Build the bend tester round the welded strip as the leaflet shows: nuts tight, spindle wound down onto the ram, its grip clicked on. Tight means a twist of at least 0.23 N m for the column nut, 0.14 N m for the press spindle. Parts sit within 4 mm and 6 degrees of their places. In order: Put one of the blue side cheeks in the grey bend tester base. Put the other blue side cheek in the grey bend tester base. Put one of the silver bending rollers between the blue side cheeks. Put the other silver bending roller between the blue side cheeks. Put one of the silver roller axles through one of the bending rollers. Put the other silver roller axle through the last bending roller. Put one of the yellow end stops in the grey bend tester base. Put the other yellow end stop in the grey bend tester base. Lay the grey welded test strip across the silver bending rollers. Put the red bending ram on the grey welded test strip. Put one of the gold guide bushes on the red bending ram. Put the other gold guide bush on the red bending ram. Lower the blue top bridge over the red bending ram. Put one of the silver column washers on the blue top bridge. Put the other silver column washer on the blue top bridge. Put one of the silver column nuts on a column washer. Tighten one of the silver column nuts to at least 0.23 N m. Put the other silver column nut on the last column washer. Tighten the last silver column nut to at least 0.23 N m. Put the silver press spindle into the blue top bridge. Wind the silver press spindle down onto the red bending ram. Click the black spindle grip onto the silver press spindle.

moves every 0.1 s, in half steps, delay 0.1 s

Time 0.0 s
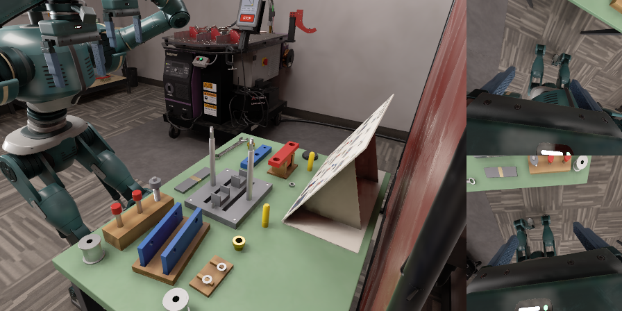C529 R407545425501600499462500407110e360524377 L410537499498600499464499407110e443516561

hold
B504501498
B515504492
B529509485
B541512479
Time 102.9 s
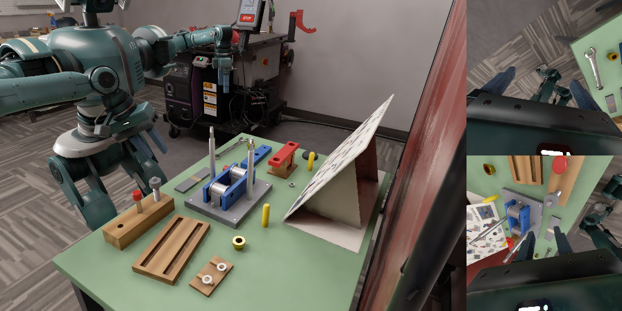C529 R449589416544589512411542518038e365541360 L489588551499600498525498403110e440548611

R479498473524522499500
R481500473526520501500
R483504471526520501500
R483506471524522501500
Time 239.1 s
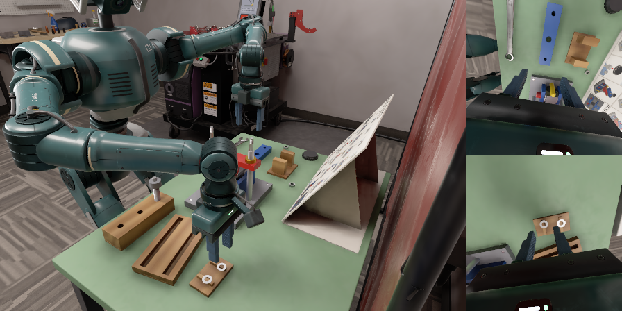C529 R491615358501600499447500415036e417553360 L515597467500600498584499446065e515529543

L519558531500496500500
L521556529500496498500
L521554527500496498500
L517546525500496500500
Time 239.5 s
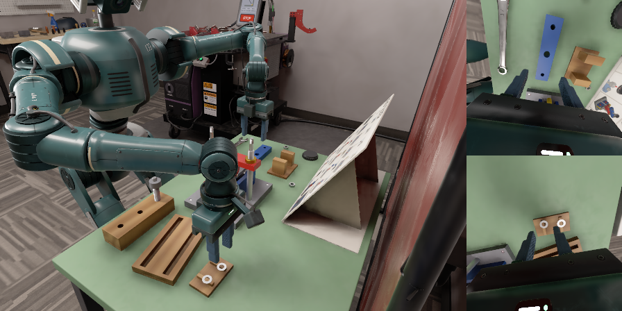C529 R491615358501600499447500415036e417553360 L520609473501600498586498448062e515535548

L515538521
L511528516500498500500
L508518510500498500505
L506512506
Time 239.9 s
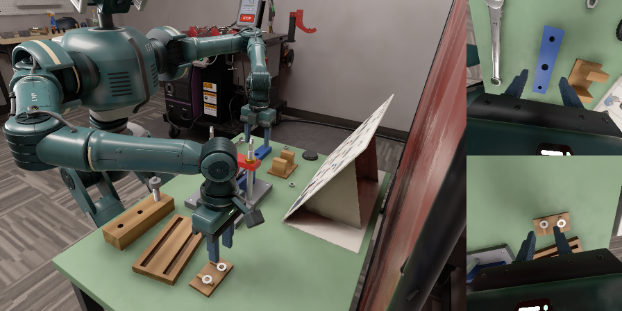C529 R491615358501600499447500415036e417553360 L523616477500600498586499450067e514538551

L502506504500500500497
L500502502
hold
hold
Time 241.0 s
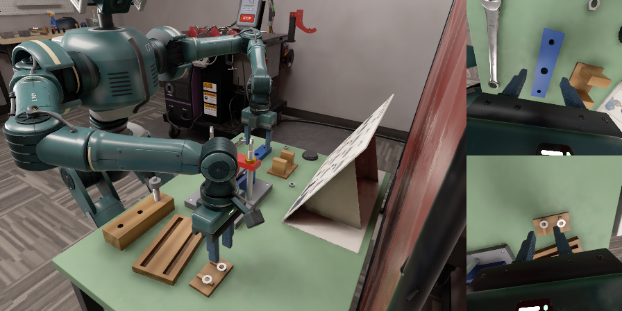C529 R491615358501600499447500415036e417553360 L523619478500600498586499450061e514540551

L500524500
L502526500500500500497
L500530500
L500530500
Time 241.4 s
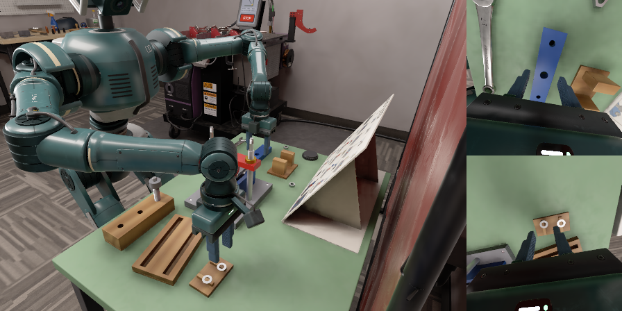C529 R491615358501600499447500415036e417554360 L523624478500600498586499450056e515540550

L500524500
L500520500
L500514500
L500510500500500500503
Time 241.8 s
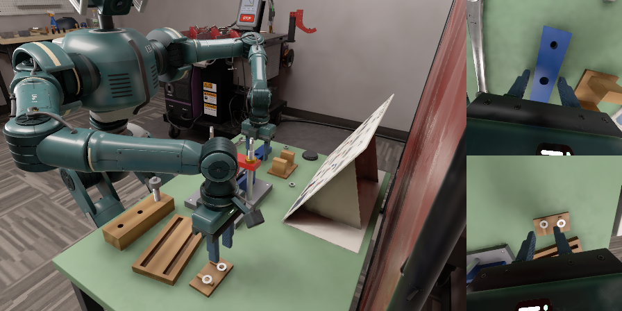C529 R491615358501600499447500415036e417554360 L523629478500600498586499450056e516543548

L500506500
L500504500500500498496
hold
hold
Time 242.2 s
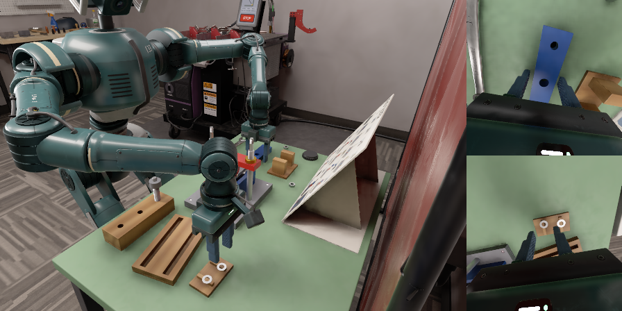C529 R491615358501600499447500415036e417554360 L523630478501600498586498450054e516543548

L500500500
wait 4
L500500500500500500460
L500500500500500500460
L500500500500500500460
L500500500500500500460
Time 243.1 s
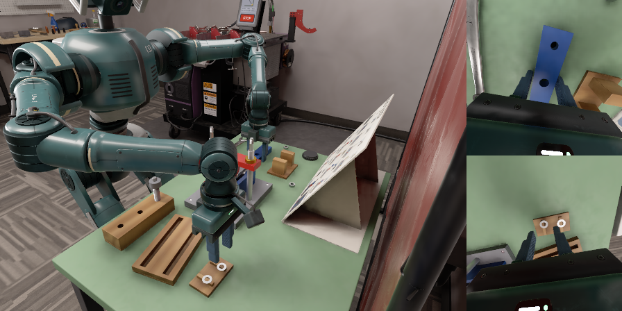C529 R491615358501600499447500415036e417554360 L523630478501600498586498450040e516543548

L500500500500500500490
L500500500500500500490
L500500500500500500490
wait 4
L500490500
L500478500
L500458500
L500444500500500500500
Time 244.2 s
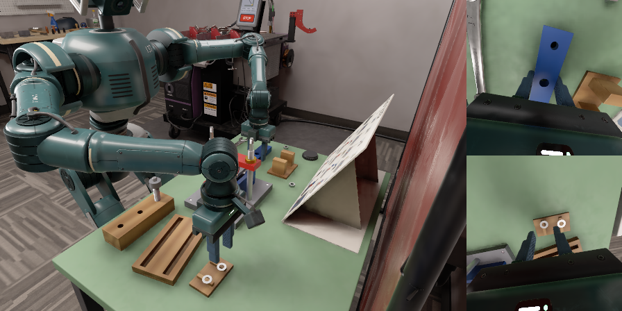C529 R491615358501600499447500415036e417554360 L523628478501600498586499450040e515542549

L502430498
L500424496
L498428494500504500500e494470504
L498436490500508500500
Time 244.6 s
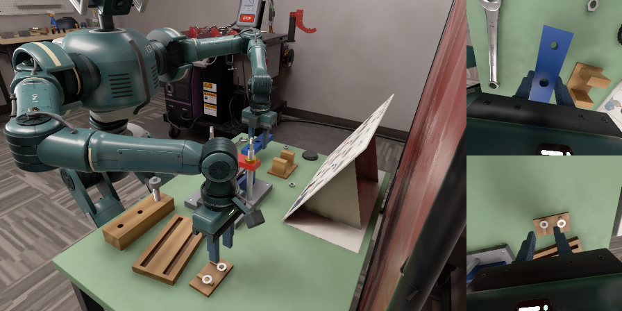C529 R491615358501600499447500415036e417554360 L523614478500600498586499449040e514537551

L495442484500514500500
L493446482500520500500
L493448476500526500500
L491452472500530500500
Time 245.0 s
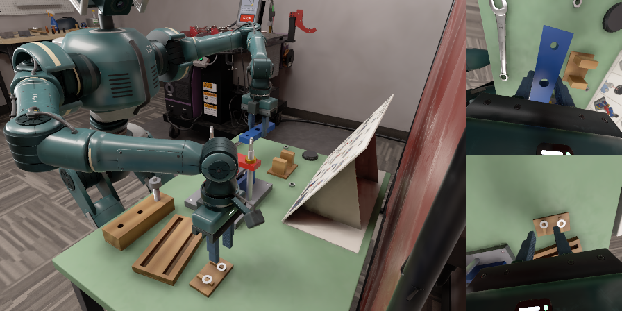C529 R491615358501600499447500415036e417554360 L522604475500600498580499441040e514533550

L489456468498532500500
L489458468498532500500e503476474
L489456470500534498500
L489454468500534498500
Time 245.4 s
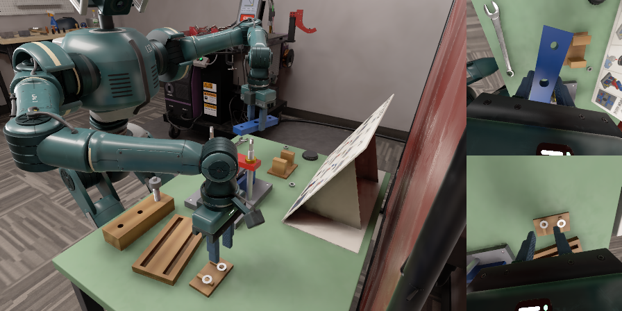C529 R491615358501600499447500415036e417553360 L519594466500600498561499421040e515528543

L491456468500534500500
L491458468500532500500
L491456468500532500500
L489456468500534500500
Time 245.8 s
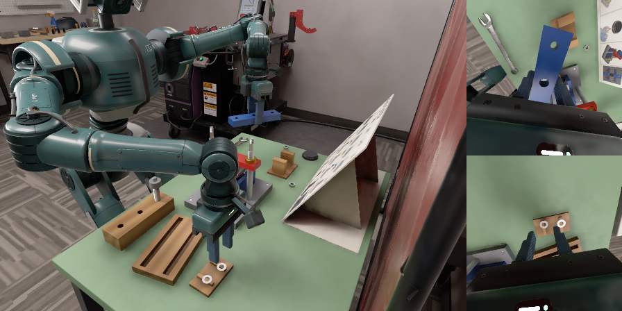C529 R491615358501600499447500415036e417553360 L516585459499600498538499408040e515525536

L489456468500534500500
L488458466500534500500
L486464465500532500500e496482466
L484468461498532500500
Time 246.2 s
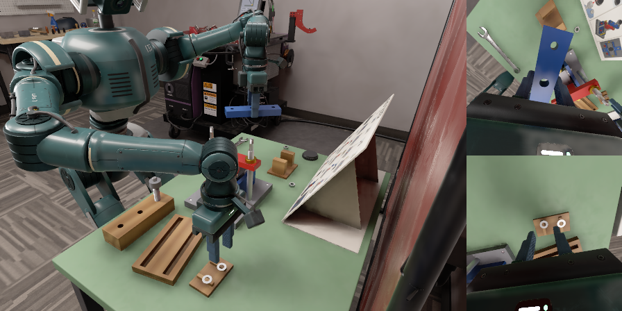C529 R491615358501600499447500415036e417553360 L513577451498600499512499401040e515521529

L482472459500534498500
L480476455500534500500
L476482449500532500500
L474486447500532500500
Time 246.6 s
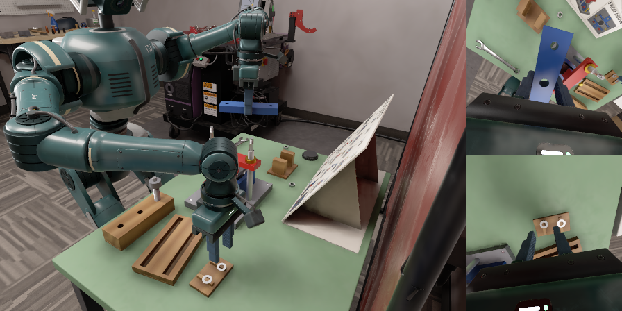C529 R491615358501600499447500415036e417553360 L508572441498600499487499401040e514520518

L471488443500534500500e489492442
L471490441500534500500
L471492441498532498500
L471496443498530498500
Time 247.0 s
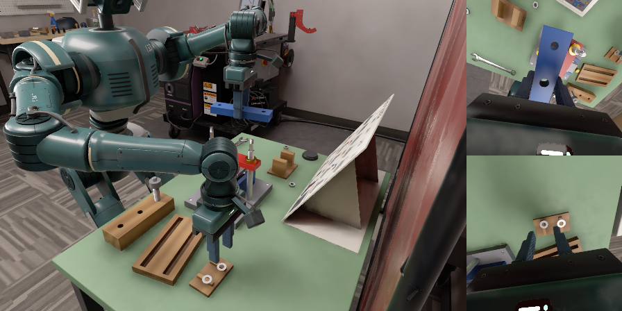C529 R491615358501600499447500415036e417553360 L501571429498600500461499408040e512519505

L478506457500520500500
L485516473500510500500
L491518484
L494512492
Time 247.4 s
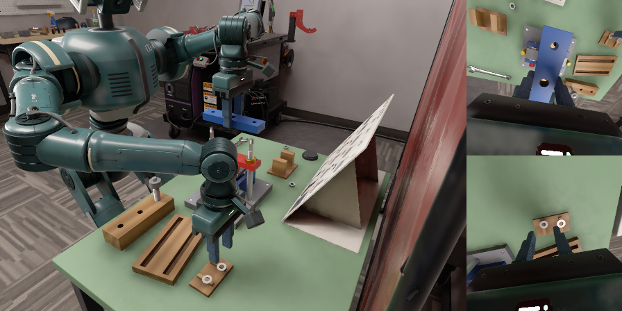C529 R491615358501600499447500415036e417553360 L496574420498600500449499414040e510522497

L496504496
L498500498
hold
L498496500
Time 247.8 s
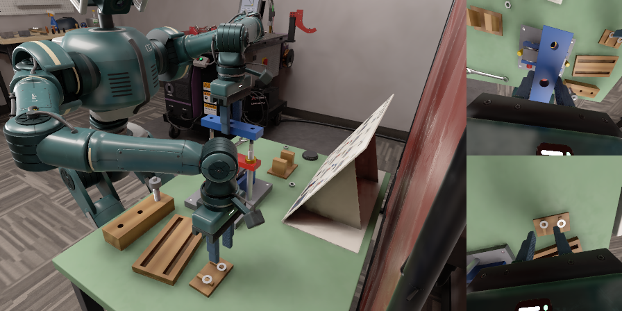C529 R491615358501600499447500415036e417553360 L495577419499600500449499414040e510522496

L498494500
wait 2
L498494502
L498496502
L498498500
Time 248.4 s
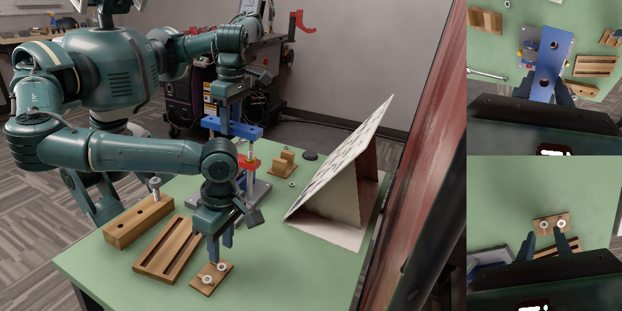C529 R491615358501600499447500415036e417553360 L495577419499600500449499414040e510523496

L498498500
hold
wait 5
L498496502
L500498502
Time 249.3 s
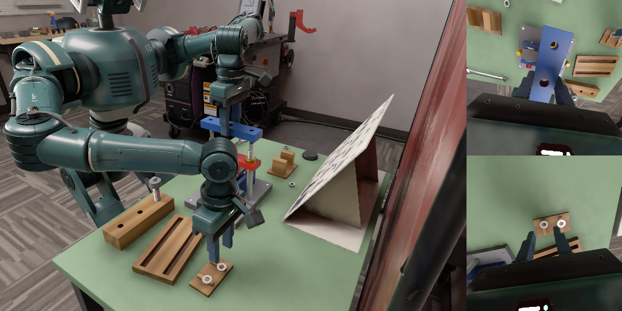C529 R491615358501600499447500415036e417553360 L495578419499600500449499414040e510523496

L500498500
L500498500
L498500500
hold
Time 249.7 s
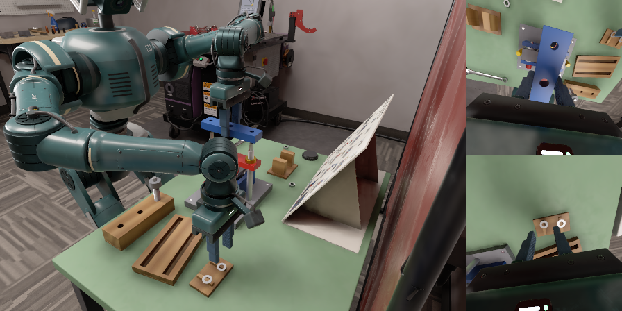C529 R491615358501600499447500415036e417553360 L495579419499600500449499414040e510523496

L500496502
L500496502
hold
hold
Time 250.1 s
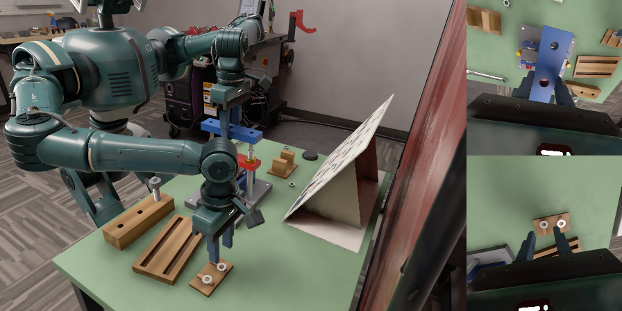C529 R491615358501600499447500415036e417553360 L495580419499600500449499414040e510524496

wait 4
L498496500
L498500500
L500504502
L500504502
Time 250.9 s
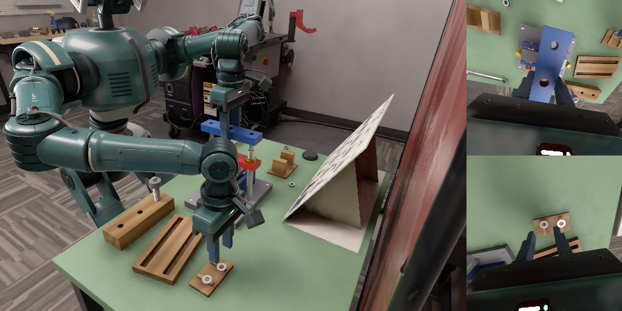C529 R491615358501600499447500415036e417553360 L495581419499600500449499414040e510524496

L500506502e500500500
L498508500
L498512500
L498516500
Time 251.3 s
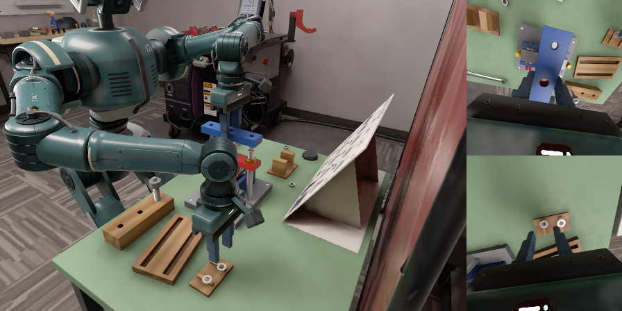C529 R491615358501600499447500415036e417553360 L495582419498600499449498414040e511524497

L498518500
L500520502
L500522502
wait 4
L498516500
L498510502
L498506500
L498502500
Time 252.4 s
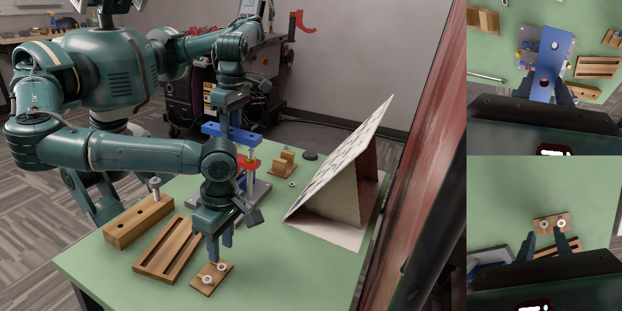C529 R491615358501600499447500415036e417553360 L495582419499600499449498414040e511525497

hold
L498500500
hold
hold
hold
L498502498
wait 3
L500500500
L500498500
hold
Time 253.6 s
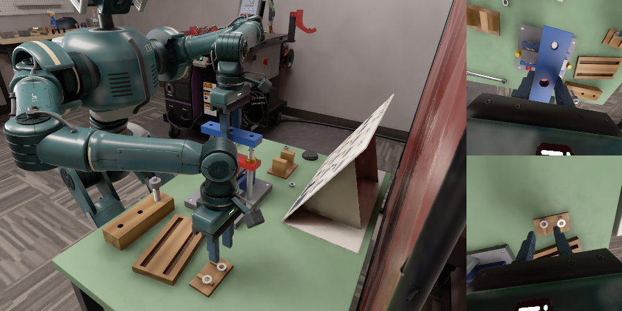C529 R491615358501600499447500415036e417553360 L495582419499600499449499414040e510524496

L500498498
hold
hold
hold
hold
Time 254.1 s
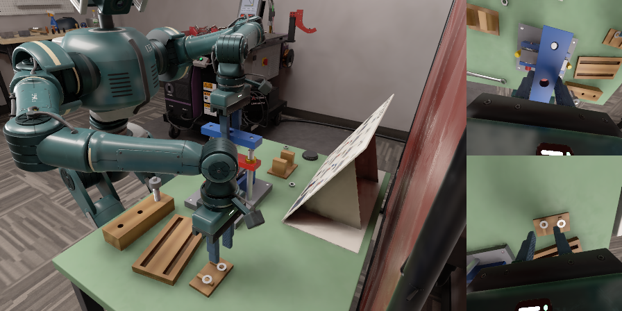C529 R491615358501600499447500415036e417553360 L495582419498600500449499414040e510525496

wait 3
L500494500
L500496500
L500500500
L500504500
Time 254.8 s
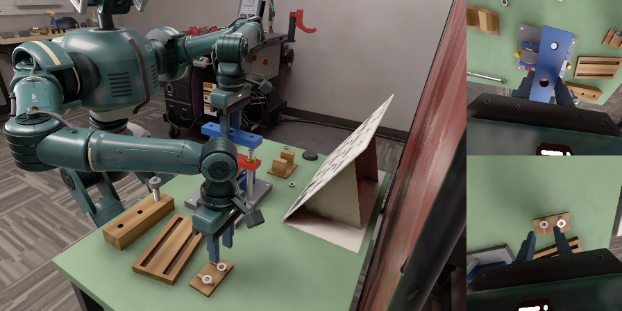C529 R491615358501600499447500415036e417553360 L495582419498600500449499414040e511525496

L500506500
L500506500
L500506500
L500506500
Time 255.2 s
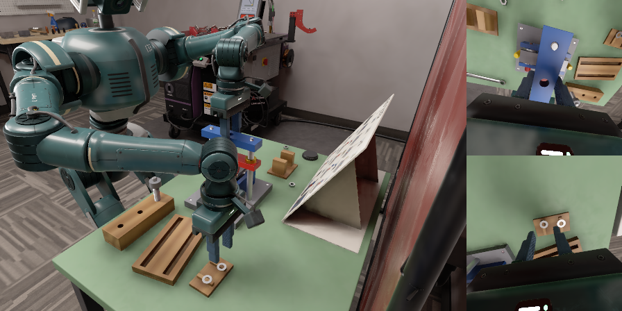C529 R491615358501600499447500415036e417553360 L495585419498600500449499414040e511526496

L500504500
L500502500
hold
L500500502
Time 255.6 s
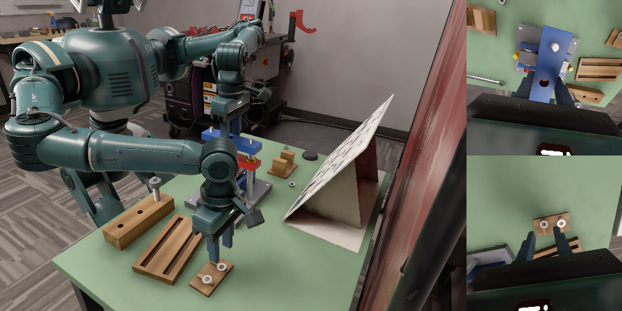C529 R491615358501600499447500415036e417553360 L495587419499600499449499414040e511527496

hold
L500502502
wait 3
L500500500
L500502500502502500514
hold
L500502500500500500500
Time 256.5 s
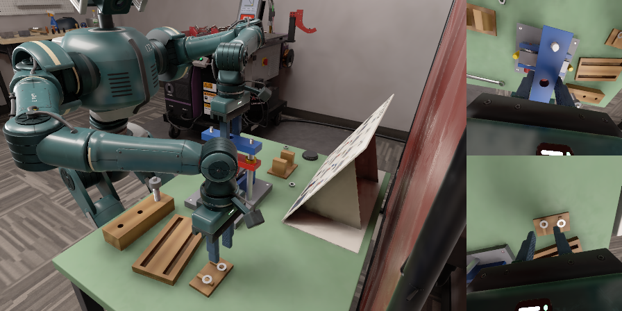C529 R491615358501600499447500415036e417553360 L495587419499600500449499414044e511527496

hold
hold
hold
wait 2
R500504500 L500488500
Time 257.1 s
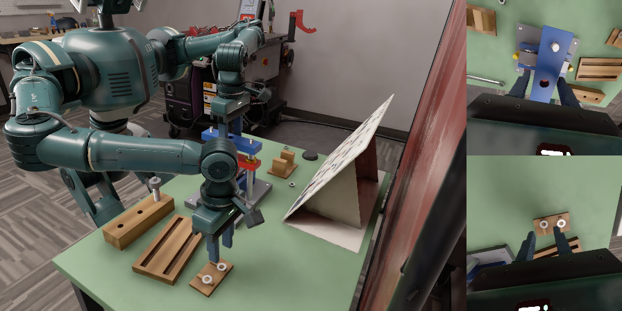C529 R491615358501600499447500415036e417553360 L495587419499600500449499414054e511527496

R500508500500500500503 L500476500
R500514500 L500462502e494476504
R500520500500500500495 L502454502500498500500
R500524502 L510458506500490502500
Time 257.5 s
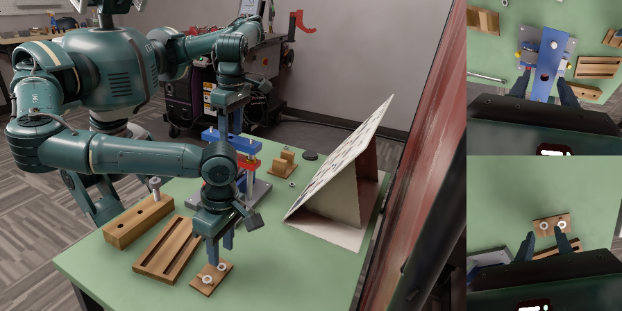C529 R491618358501600499447500415038e418555360 L495579419499600499449499414054e510523497

R500526502500500500494 L518468509500484502497
R502526500 L529484515500476500507
R502524498 L533498517500470500506
R500522500 L537506518500466500500
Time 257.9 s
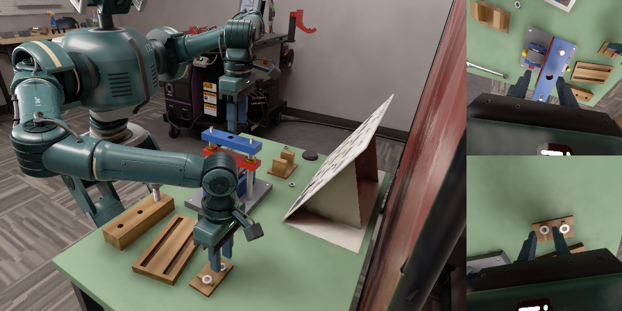C529 R491623358501600499447500415032e418557361 L502575422498600499466498406049e511521500

R500518500 L539506518500466500500
R500514500 L539506518500466500500
R500508500500500500503 L537506518500466500496
R500506500 L539506518500466498500
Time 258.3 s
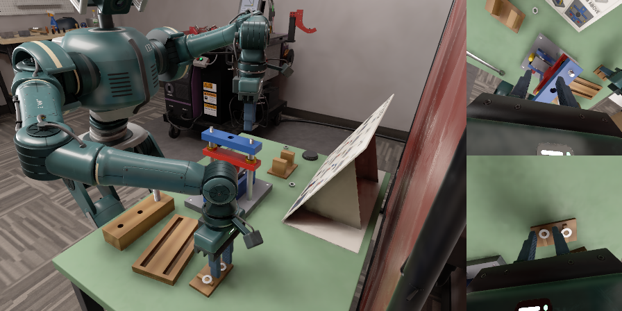C529 R491627358501600499447500415035e418559362 L511576426498600498492498400045e513522505

R500502500500500500495 L539506518500466498500
L537504518500466500500
R500500500 L537504518500466500496e503496516
L537508516500466500500
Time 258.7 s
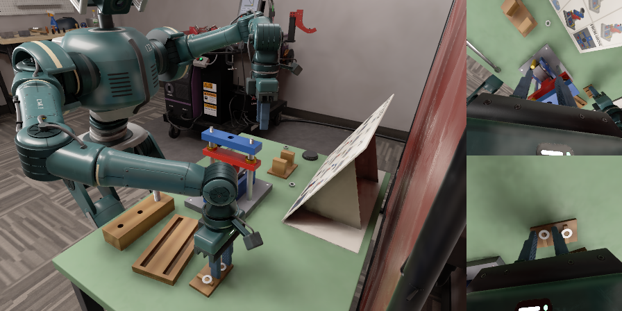C529 R491627358501600499447500415030e419559362 L521578430499600498518498402041e514522509

L535512514500468500500
L535516514500468500500
L535520512500466500497
L532524509500466500507
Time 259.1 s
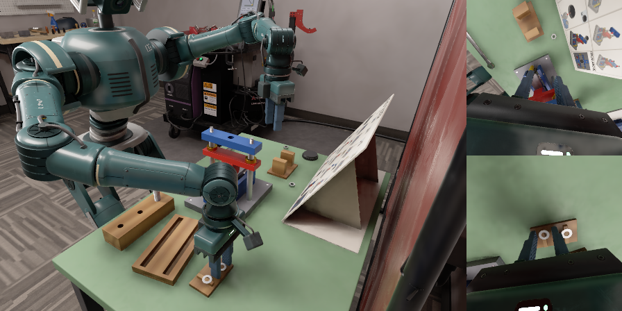C529 R491627358501600499447500415030e419559362 L529581434499600498543498410038e515524511

L530528505500466500500
L530534503500466500500
L530538503500466500500
L530540501500466498500
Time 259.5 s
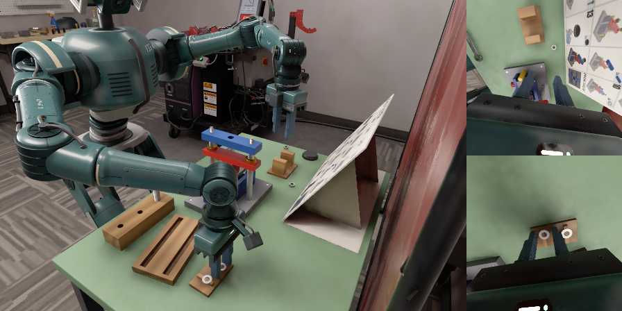C529 R491627358501600499447500415030e419559362 L537588435500600498565499424038e516528511

L528542499500466498497
L528540499500468500500
L528542499500468500500
L526544499500470500500
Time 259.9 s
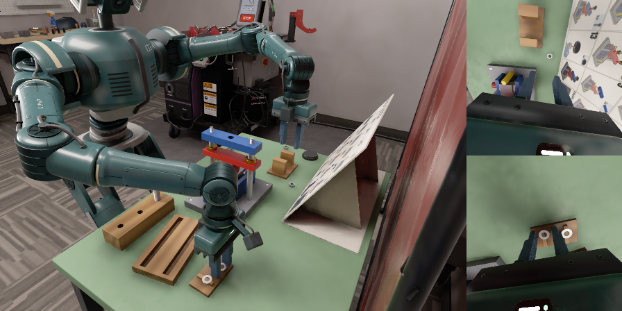C529 R491627358501600499447500415030e419559362 L544598436500600498583499444035e516532508

L522548499500474500500e499518488
L516556499500482500500
L510562500500490500503
L504558500
